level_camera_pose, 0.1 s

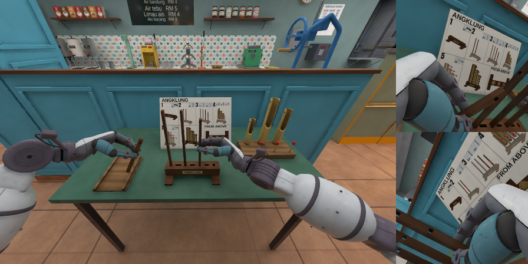R 16 353 428, -100 -2 2, 2 3 100, 9, tips 21 42 153, 30 71 155, 5 73 154. L -246 341 380, 85 52 0, 0 0 -100, 5, tips 21 -45 153, 30 -70 154, 5 -71 154. Base. Head 0 33. Camera 517, 0 55 84, 100 0 0
R504588357400498502502503600009t500500500i500500500m500500500 L439585345585552500500500400005t500500500i500500500m500500500 B500500500 E500500

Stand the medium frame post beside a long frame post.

R504590357400498502502503600000t502517494i500488496m500494498 L439585345585552500500500400000t502483494i499511496m501506498
